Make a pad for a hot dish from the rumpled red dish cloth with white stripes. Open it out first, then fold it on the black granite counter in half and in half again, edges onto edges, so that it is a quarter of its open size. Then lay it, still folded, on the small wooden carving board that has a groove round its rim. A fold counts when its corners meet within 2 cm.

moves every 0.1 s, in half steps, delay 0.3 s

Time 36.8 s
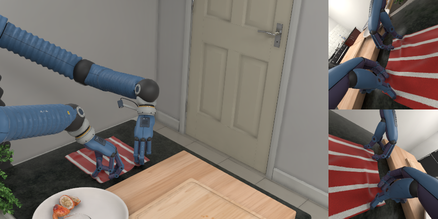C526 R457711557496600501600504498039t515513644i524568642m506568642r491532571e379611456 L487711586500600504502496600038t515486644i524433642m507432642r492468570e419679704

R477448516504522498500 L486448521498478504500i500501500
R475456520504530498500 L482456523496470504500
R476464522504536498500e521490514 L480466528496464506500
R474468522504538498500e523494516 L478470528496462506500
R474468524506538496500e526494520 L480468528494462506500
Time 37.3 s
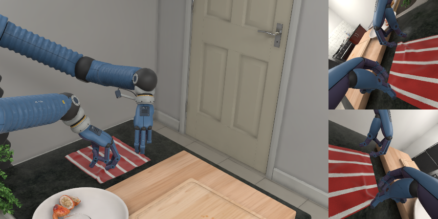C526 R454702559498600503599502488038t515515644i524568642m506568642r491532571e377608455 L486701589498600503492497600038t515486644i524432642m507432642r492468570e420677709

R472472524506538496500 L476472528494462506500
R474470522504536496500 L478468528496464504500
R475474520504532498500 L480472524496468504500
R479478518504528498500 L484478521498472504500e494500521
R485482515502520498500 L487484515498480504500
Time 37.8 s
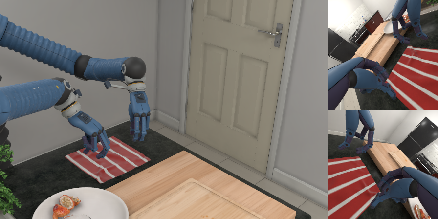C526 R448694564504600508589500455038t515515644i524568642m506568642r491532571e382606459 L480694596492600497459499591038t515486644i524432642m507432642r492468570e416679719

R489488511500512500500 L491488511498488502500
R494494504500506500500 L494492506500494502500
R496496502 L496496502500498500500
hold
hold
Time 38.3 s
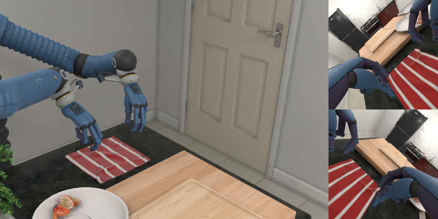C526 R443689568508599510577500436038t515515644i524568642m506568642r491532571e388606463 L477689600490599493440500580038t515486644i524432642m507432642r492468570e414679724

R498508504 L496506504
R497522508e513506511 L494520506
R493542513 L491542509
R491556515 L487558511
R491564515 L485568511
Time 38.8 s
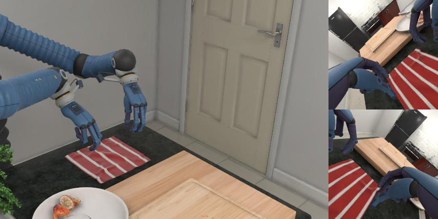C526 R443691568508599510577500436038t515515644i524568642m506568642r491532571e389607464 L476690600490599493439500579038t515486644i524432642m507432642r492468570e413681725

R493562515500500500500e521534516 L487562509500498500500
R495552510e521524516 L490552507
R496540506 L492538505
R496526502 L496526502
R496512502 L498512502
